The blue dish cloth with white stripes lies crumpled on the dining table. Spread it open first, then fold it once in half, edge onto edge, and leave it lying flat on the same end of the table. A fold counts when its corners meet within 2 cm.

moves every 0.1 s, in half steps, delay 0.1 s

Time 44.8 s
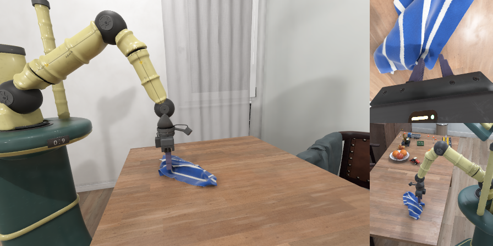C511 R480574406499600502517502401036e442448401

R493500504500464500500
R493500504501464502503
R492502503501466502500
R492504503500468500500
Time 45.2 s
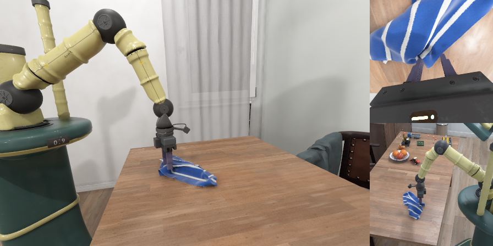C511 R479574407498600502540503408044e442448399

R492504506500468500500
R492504506500470500504
R492504503500470500500
R493504504500472500500
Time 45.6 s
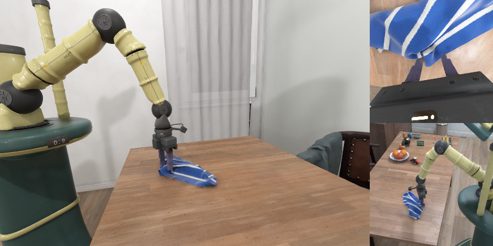C511 R477575408497600502563503422048e442448397

R493506504500474500500
R493506504500476500504
R493506504500478500500
R493504504500480500500
